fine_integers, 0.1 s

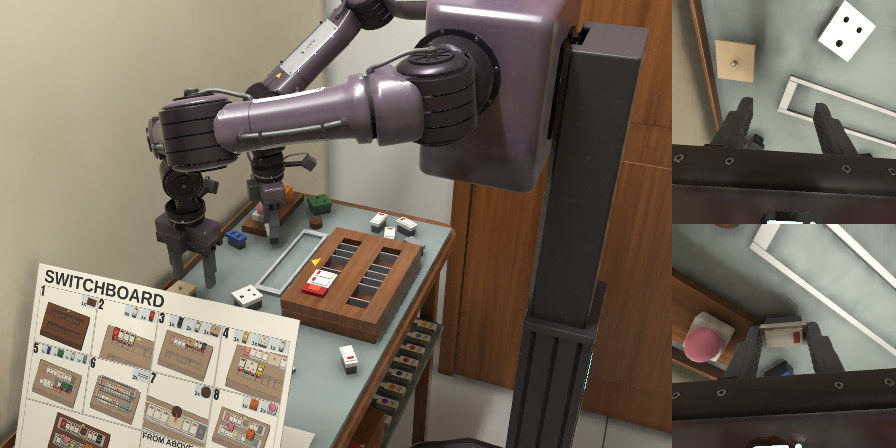R 521 -120 63, 0 0 -100, -65 76 0, 44. L 529 160 117, 0 0 -100, -100 5 0, 60. Base. Camera -171 1081 935, 35 -77 -53, -91 -40 -1
52097,-12032,6333,-10805,29494,24,4371,52933,16018,11655,-21674,22711,42,6001,0,0,0

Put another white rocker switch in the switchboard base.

51683,-11829,8047,-9616,29919,22,3371,52895,15995,11682,-21671,22708,39,6001,-3,-2,0
